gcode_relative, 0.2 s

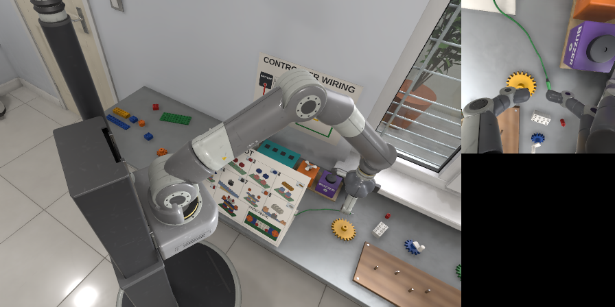R 654 -202 96, -2 0 -100, 87 48 -2, 27, tips 0 -27 158, 30 125 157, 0 24 160, -30 125 157. Base. Camera -69 -451 992, 38 56 -73, 85 -52 5

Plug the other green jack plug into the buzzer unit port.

G91 G1 X8.0 Y-8.8 Z-16.4 A-0.4 B0.4 C-3.4 S27.5
